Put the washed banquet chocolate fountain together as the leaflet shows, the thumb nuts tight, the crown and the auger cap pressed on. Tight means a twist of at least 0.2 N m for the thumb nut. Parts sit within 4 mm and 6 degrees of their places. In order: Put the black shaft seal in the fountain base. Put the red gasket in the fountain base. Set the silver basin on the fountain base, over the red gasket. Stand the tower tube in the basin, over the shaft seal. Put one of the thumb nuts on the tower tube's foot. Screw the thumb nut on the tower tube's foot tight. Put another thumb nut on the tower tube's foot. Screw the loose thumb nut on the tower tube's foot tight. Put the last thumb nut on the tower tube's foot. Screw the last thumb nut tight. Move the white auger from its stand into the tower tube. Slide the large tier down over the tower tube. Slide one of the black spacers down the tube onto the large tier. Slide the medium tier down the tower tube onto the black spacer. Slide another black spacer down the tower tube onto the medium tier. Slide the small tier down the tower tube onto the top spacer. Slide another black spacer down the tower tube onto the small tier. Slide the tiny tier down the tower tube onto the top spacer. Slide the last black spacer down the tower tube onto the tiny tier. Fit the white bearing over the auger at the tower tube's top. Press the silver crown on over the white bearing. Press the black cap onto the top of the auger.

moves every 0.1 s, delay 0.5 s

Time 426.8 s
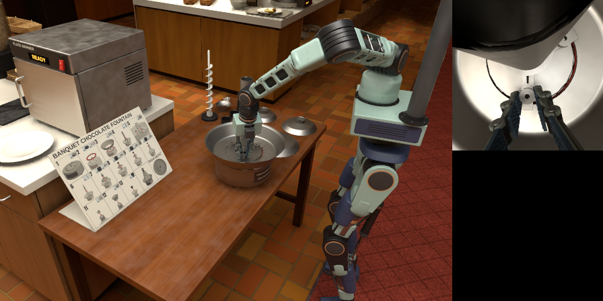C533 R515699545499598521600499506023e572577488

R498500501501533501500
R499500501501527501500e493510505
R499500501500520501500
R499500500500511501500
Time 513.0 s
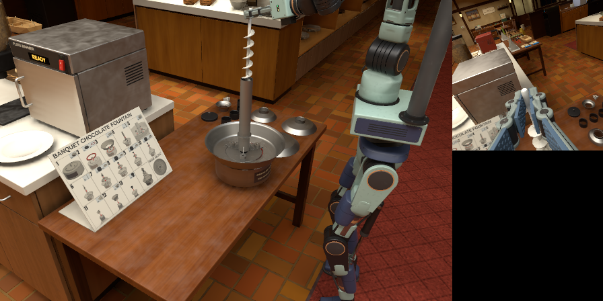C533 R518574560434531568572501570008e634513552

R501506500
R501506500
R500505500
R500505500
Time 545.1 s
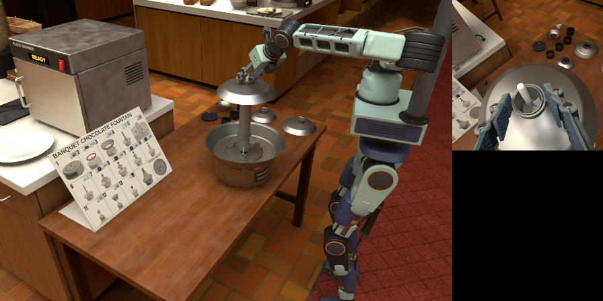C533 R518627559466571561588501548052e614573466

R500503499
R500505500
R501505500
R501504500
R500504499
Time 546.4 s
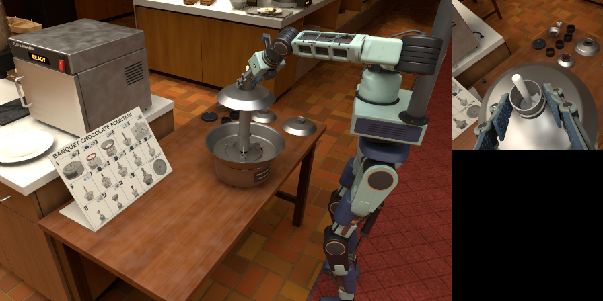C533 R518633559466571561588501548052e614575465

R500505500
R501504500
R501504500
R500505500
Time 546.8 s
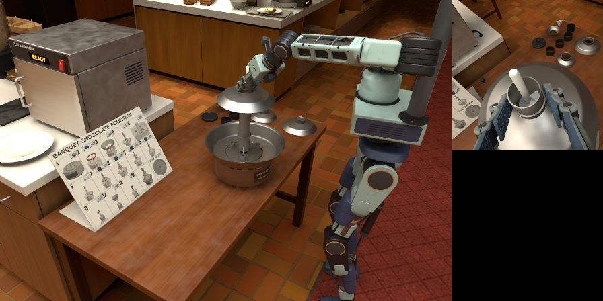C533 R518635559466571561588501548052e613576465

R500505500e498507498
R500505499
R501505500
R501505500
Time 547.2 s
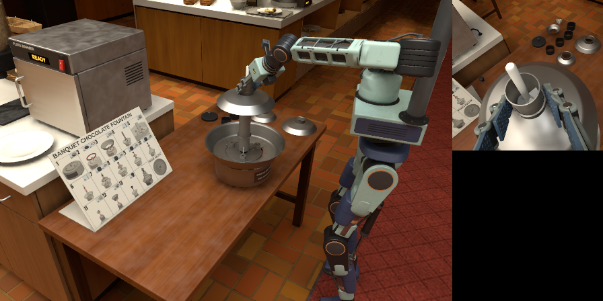C533 R518637559466571561588501548052e613576465

R500505500
R500505500
R500504500
R501504500
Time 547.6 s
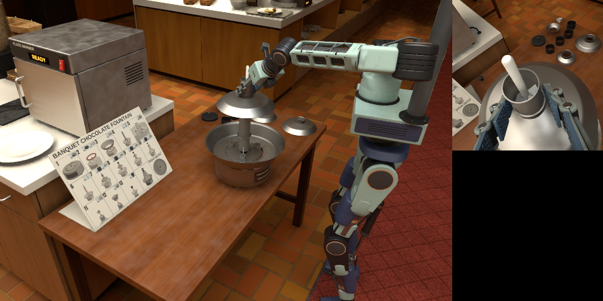C533 R518640559466571561588501548052e612579464

R500504500
R500505500
R500505500
R501505500
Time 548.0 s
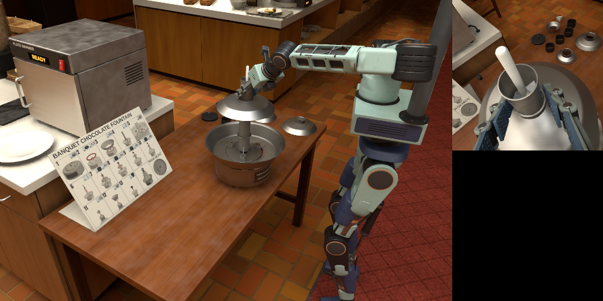C533 R518643559466571561588501548052e612579464

R501504500
R500505500
R500505500
R500505500
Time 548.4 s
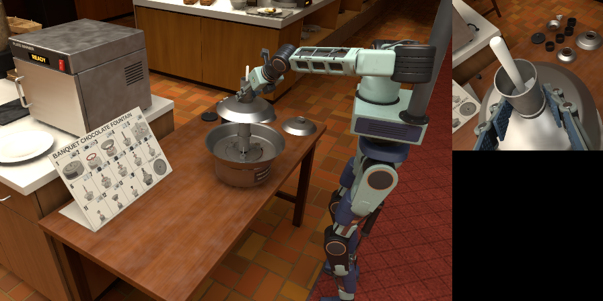C533 R518645559466571561588501548052e611580464

R500505500
R500505500
R500505500
R501505500
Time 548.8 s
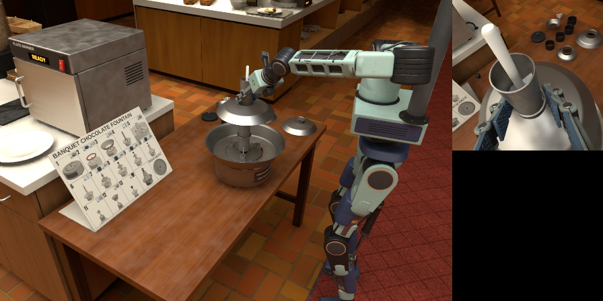C533 R518648559466571561588501548052e611581464

R501504499
R500504499
R500503500
hold
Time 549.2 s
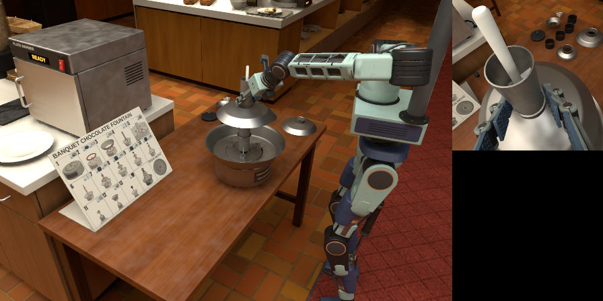C533 R518650559466571561588501548052e610582464

hold
hold
R500500499
R500502499
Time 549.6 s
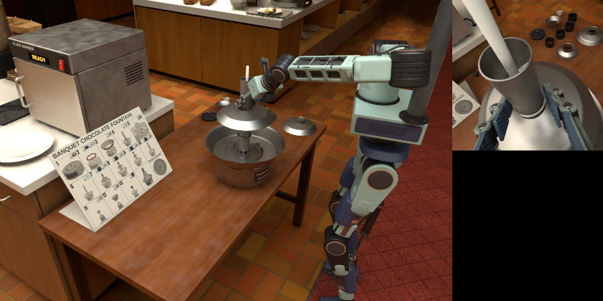C533 R518652559466571561588501548052e610583464

R501504500
R501505500
R500505500
R500504500
R500505500
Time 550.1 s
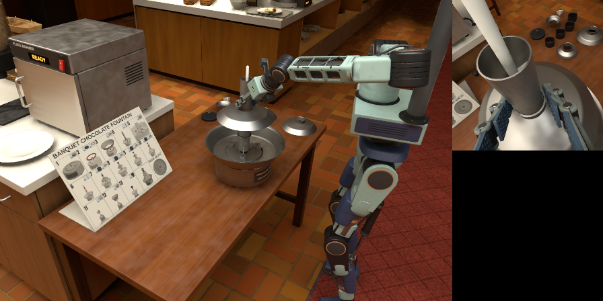C533 R518653559466571561588501548052e610583464

R501505499
R501505499
R500504500
R500505501
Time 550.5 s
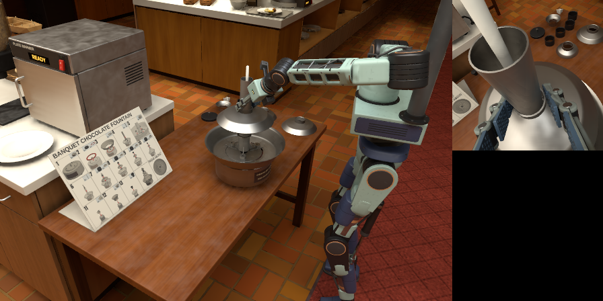C533 R518656559466571561588501548052e609583464

R500505500
R500505500
R500505500
R500505500
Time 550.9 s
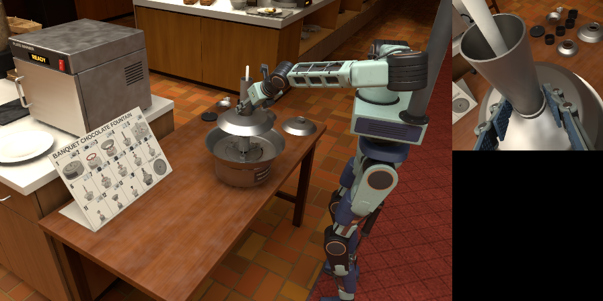C533 R518658559466571561588501548052e609584464

R501505500e500507499
R501504500
R500504500
R500505500
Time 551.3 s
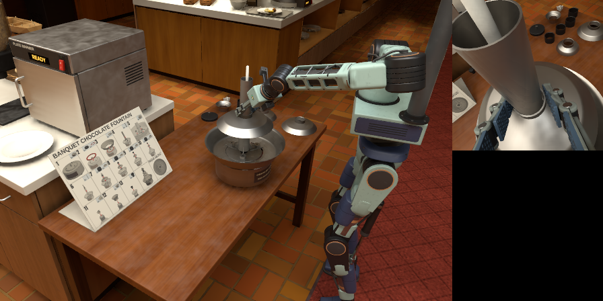C533 R518661559466571561588501548052e608585464

R500505500
R500504499
R500504499
R500505500
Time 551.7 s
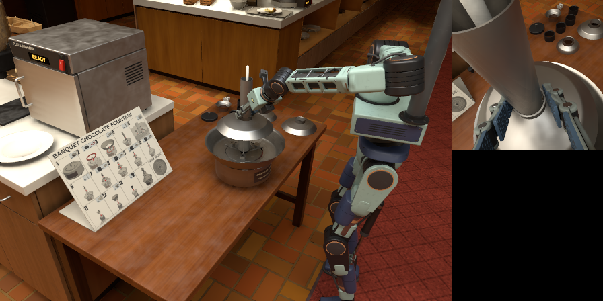C533 R518663559466571561588501548052e607587464

R501505500
R501505499
R500504499
R500504499
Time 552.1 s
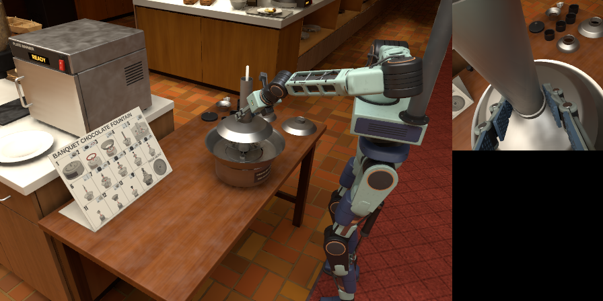C533 R518666559466571561588501548052e607589464

R501505500
R501505500
R500505500
R500505500
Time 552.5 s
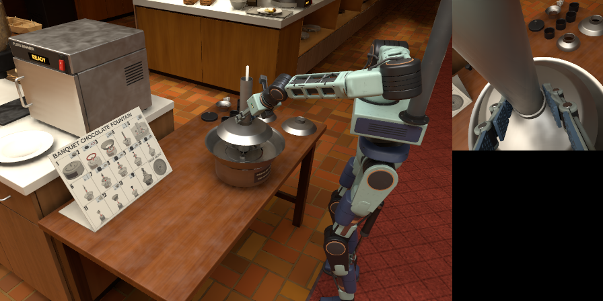C533 R518668559466571561588501548052e606590464

R500505500
R501504500
R501504500
R500505500
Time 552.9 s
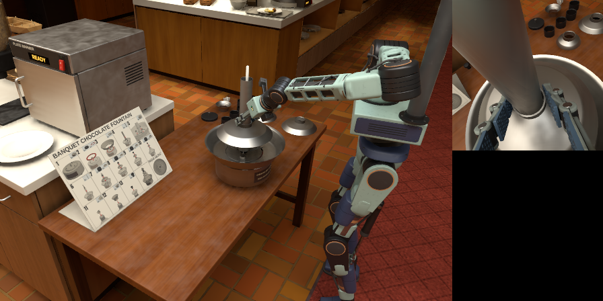C533 R518671559466571561588501548052e606591464

R500505500
R500505500
R500504500
R500503499
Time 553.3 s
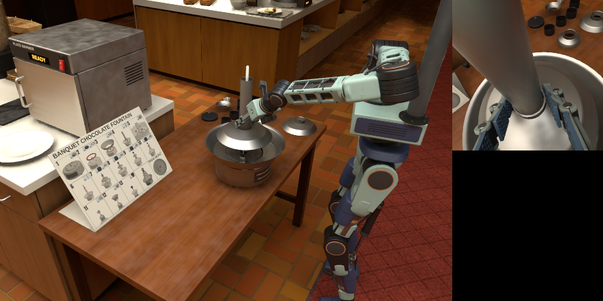C533 R518673559466571561588501548052e605592464

R500502499
R500502500
R501503500
R501503500
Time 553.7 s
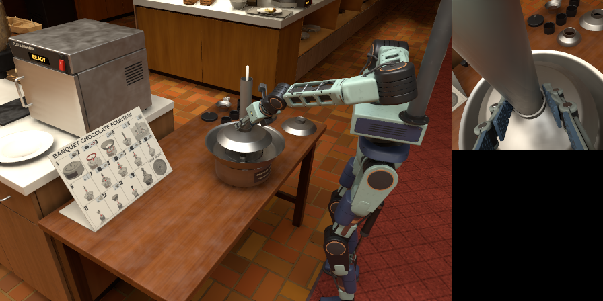C533 R518676559466571561588501548052e604593464

R500502500
R500502500
R500502500
R500502500
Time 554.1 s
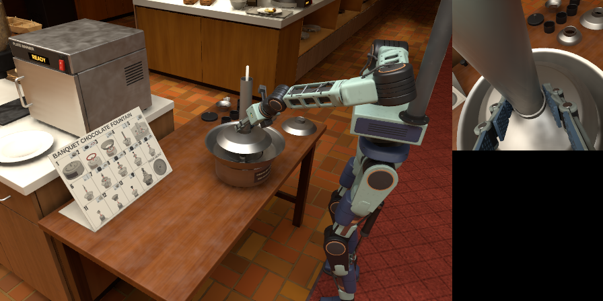C533 R518677559466571561588501548052e604593464

R500504500
R500499500
hold
hold
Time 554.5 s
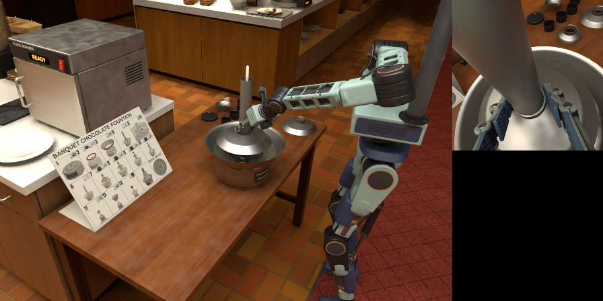C533 R518679559466571561588501548052e603594464

hold
hold
hold
R501500500
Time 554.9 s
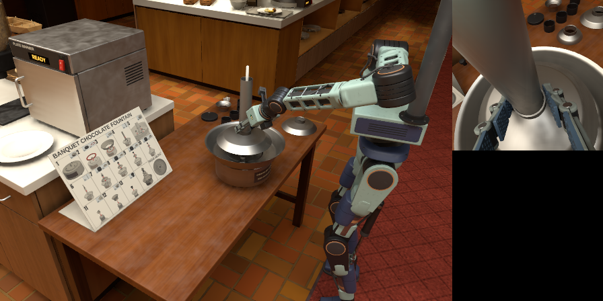C533 R518679559466571561588501548052e603594464

hold
hold
R500501500500500500520
hold
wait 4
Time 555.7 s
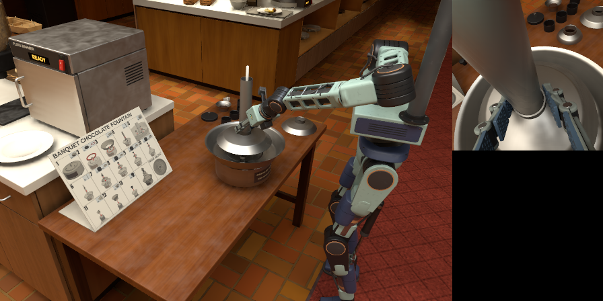C533 R518679559466571561588501548054e603594464

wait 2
Re497491502
Re490476507
Re487468511
Re487469512
Re489475511
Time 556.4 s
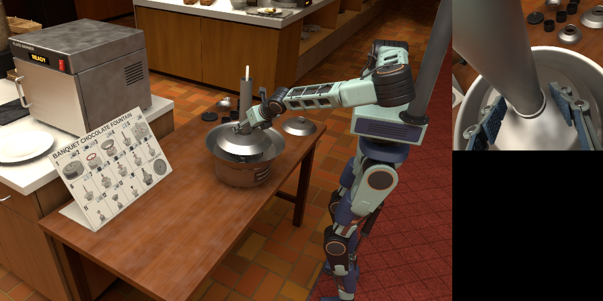C533 R518679559466571561588501548072e603594464

Re490479510
Re492483510
Re493485509
Re493487508
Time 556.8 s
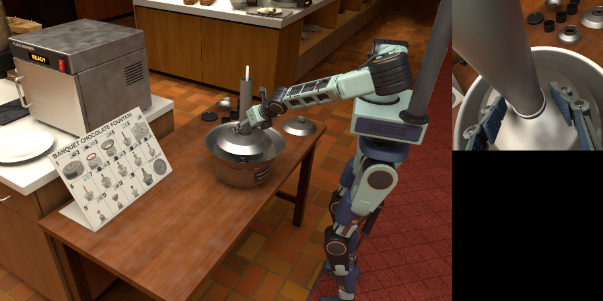C533 R518679559466571561588501548072e599582468

Re493488508
Re494490508
Re495490508
Re494490508
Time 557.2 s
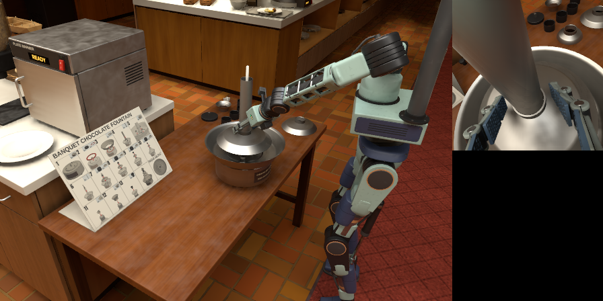C533 R518679559466571561588501548072e595575472

Re494490507
Re495491507
Re495491508
Re494491509
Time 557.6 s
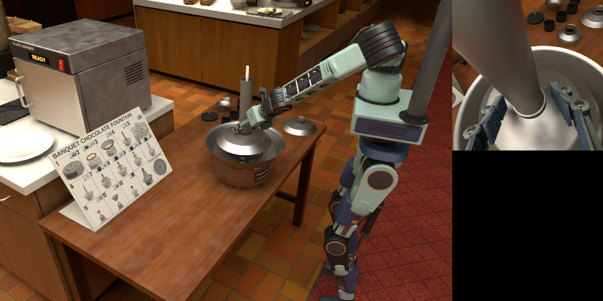C533 R518679559466571561588501548072e592570475

Re494490509
Re493490511
Re492489512
Re492488513
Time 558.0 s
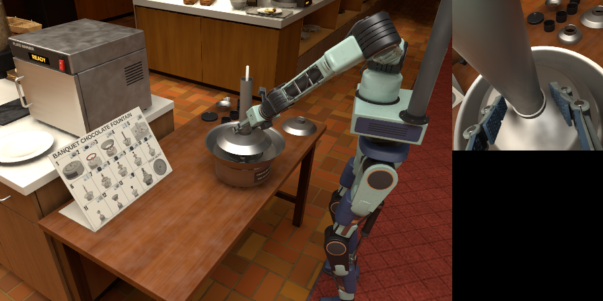C533 R518679559466571561588501548072e590566479

R501498499
R502496497
R503493494
R504491492
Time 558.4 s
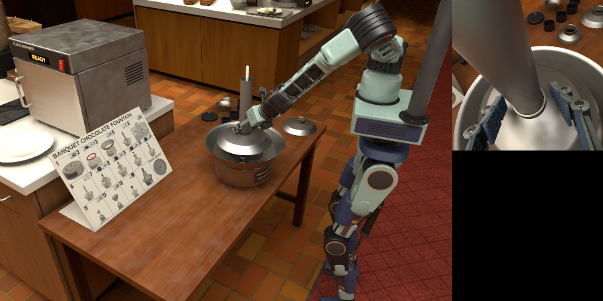C533 R518679559466571561588501548072e587562483

R505488488
R507485486
R509481485
R510478486e516474513
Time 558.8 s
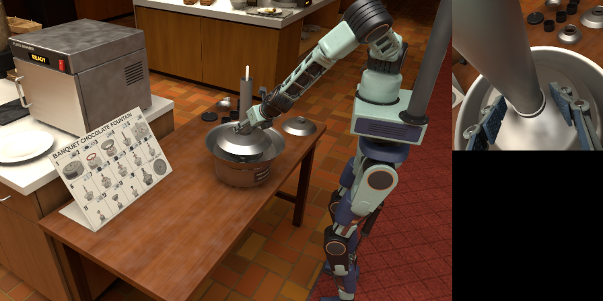C533 R519678558466571561588501548072e587558486

R510473488
R510470491
R510466495
R510463498
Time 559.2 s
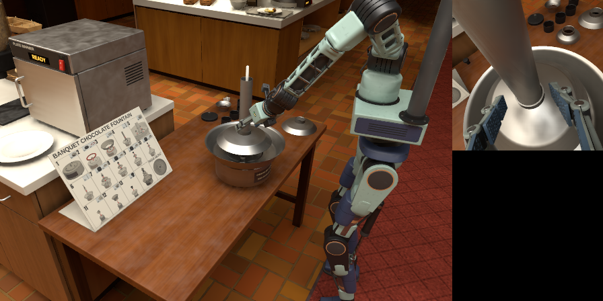C533 R521672553466571561588501548072e593550488

R512461502
R513461506501502500500
R515464510501503500500e520474538
R517467512501504500500
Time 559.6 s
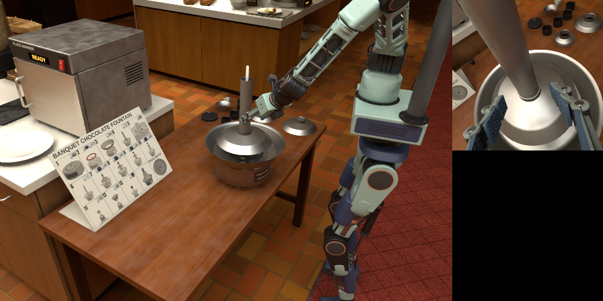C533 R526659548466571561588501548072e602537496

R519472516500505500500
R519477520501505499500e512484541
R515482525501505499500
R509487529501505500500
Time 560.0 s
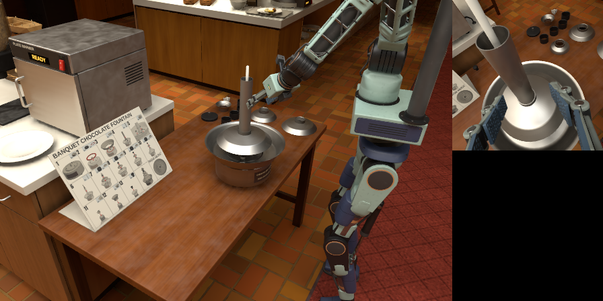C533 R531642549466571561588501547072e613524511

R503492533501505500500
R497496538501504500500
R492499541500503500500
R489501542500503500500
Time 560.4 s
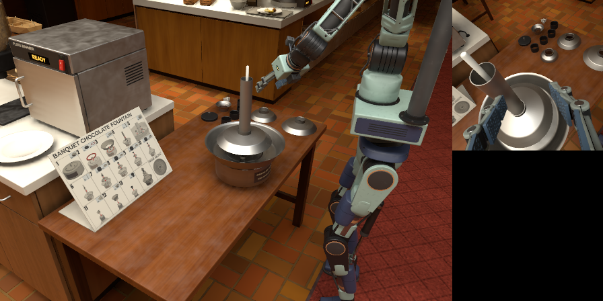C533 R539631556471572563591501541072e619516530

R488502542501503500500
R487503543501502501500
R487503543500502501500
R487503543500503500500
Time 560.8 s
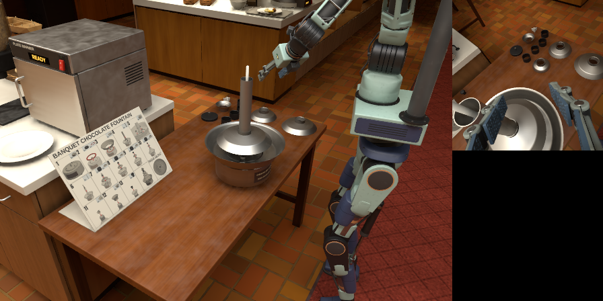C533 R540628572475572565593501536072e619516535

R486504543
R486506541500501501500
R488510540500501501500e467514493
R488514537
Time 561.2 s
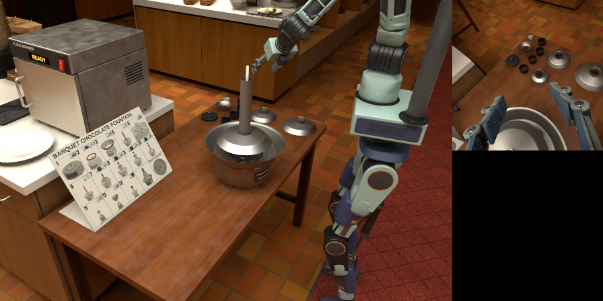C533 R535629591478571566595501531072e611518532

R487520533
R488526530500498501500
R489531528500496501500
R490534526500496500500
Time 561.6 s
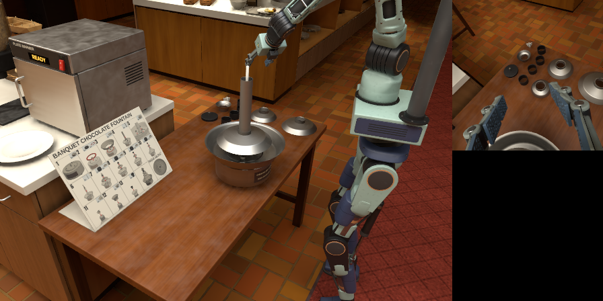C533 R529631610480572567596501528072e598523530

R489536526500496500500
R489536525500496501500
R490535524500496501500
R490536523500496501496
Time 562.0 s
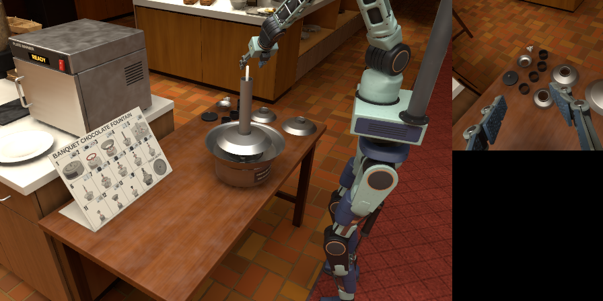C533 R525641624479572567596501529072e580533530

R489536521500496501500e468554499
R489535519500496500500
R493522511
R498509503
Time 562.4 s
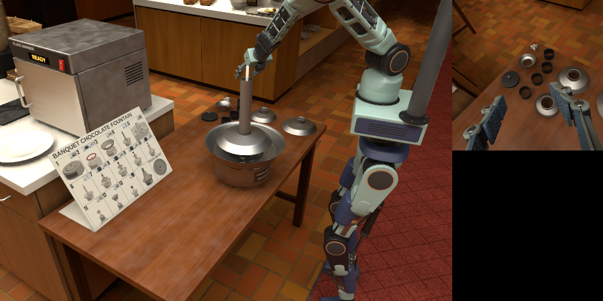C533 R521656636476571566594500534072e562552529

hold
hold
hold
hold
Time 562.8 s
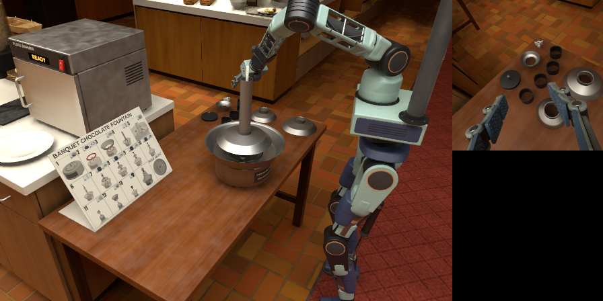C533 R517671645473572564592500538068e552569532

hold
Re501494505
Re503486512
Re505482516
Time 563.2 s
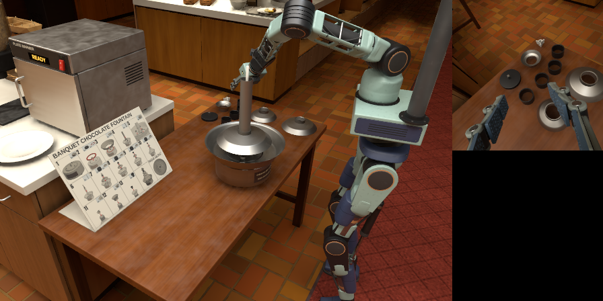C533 R516672645472571564592501539068e551570531

R500500501e505484516
Re505486514
Re505487513
Re504489512
Re504489512
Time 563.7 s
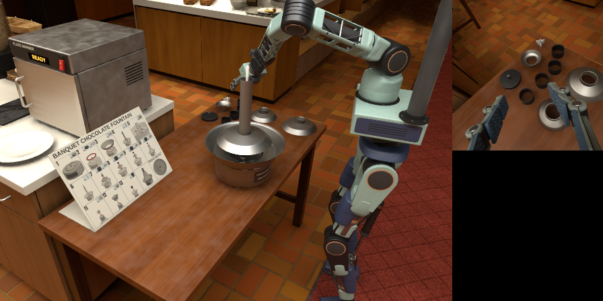C533 R516672645472571564592501539068e552566535

Re504490512
Re505491511
Re505491511
Re505491512
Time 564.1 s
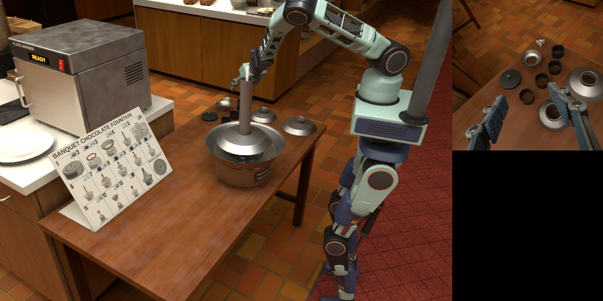C533 R516672645472571564592501539068e554560541

R500500500e505491513
Re506491514
Re506491515
Re507490517
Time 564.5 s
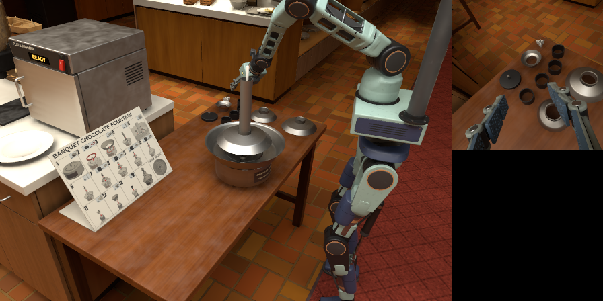C533 R516672645472571564592501539068e556557545

Re508489520
Re510489523
Re511489524
hold
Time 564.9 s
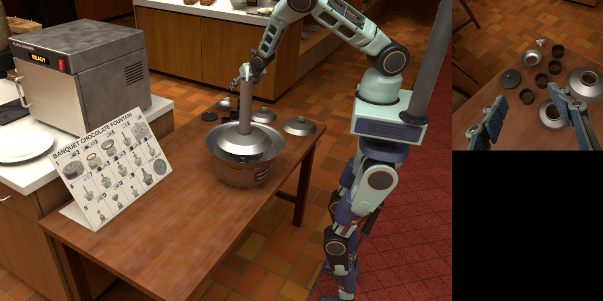C533 R516672645472571564592501539068e559553551

hold
hold
hold
hold
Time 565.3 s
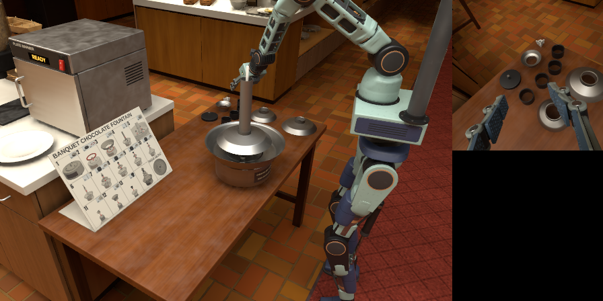C533 R516672645472571564592501539068e562549560

R499504502500499500500
R497509504500497500500
R495515507500495500500
R493519509500493501500
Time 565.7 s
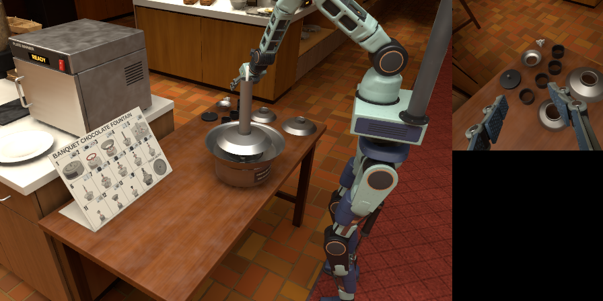C533 R516672645472571564592501539068e563548561

R491524510500491501500
R490528511500490500500
R489530513500489500500
R490530513499489501500
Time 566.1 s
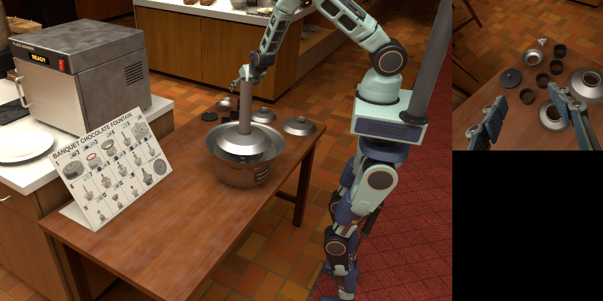C533 R515675647470571563590500543068e563550567

R491530514499489501500
R490530514500488500500
R490530513500488500500
R490530512500489501500
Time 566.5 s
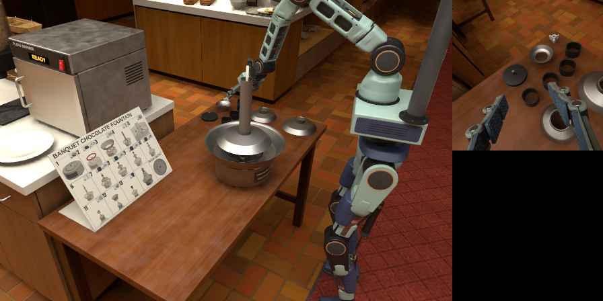C533 R511687652461571559584500555068e562558582

R491530513499489501500
R491530513499489500500
R492526512500491500500
R493521509500492500500
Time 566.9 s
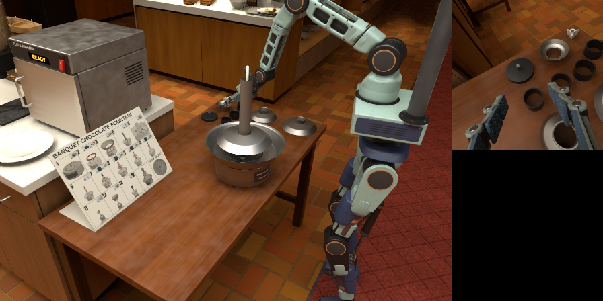C533 R507700658452571551573500568068e565570597

R495515507500494501500
R498511505500496501500
R498506502500497500500
hold
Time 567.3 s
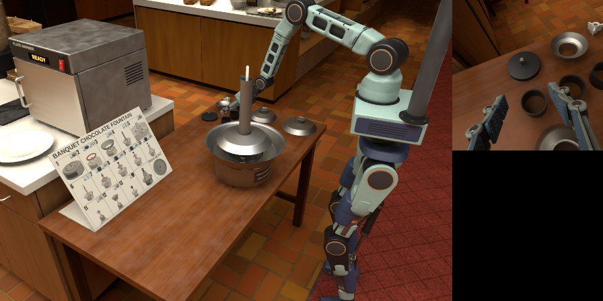C533 R503713663445571543563501578068e570584609

hold
hold
R500500500500500500495
R500502500
